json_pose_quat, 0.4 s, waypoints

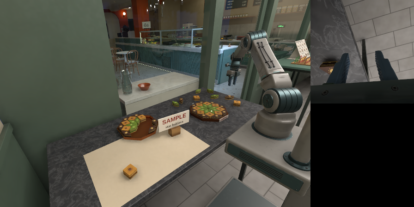R 497 -445 958, 0 0 -100, -25 -97 0, 44. Base. Camera -89 812 1415, 72 -53 -44, -61 -79 -6
{"arm": {"position": [0.497, -0.445, 0.958], "rotation": [0.002, 0.992, -0.124, -0.001], "gripper": 0.044}, "base": [0.000, 0.000, 0.000]}

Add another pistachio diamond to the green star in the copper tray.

{"arm": {"position": [0.605, -0.382, 0.937], "rotation": [-0.001, 0.996, 0.094, 0.002]}}
